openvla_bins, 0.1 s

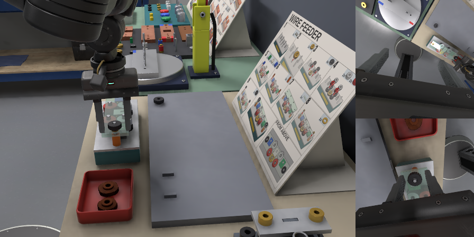R -136 14 853, 2 89 45, -99 9 -13, 45. L -174 -470 1016, 2 88 47, 38 43 -82, 110. Camera 504, -2 -88 -47

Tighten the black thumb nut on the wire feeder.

128 128 128 128 119 123 104 128 128 128 128 128 128 255
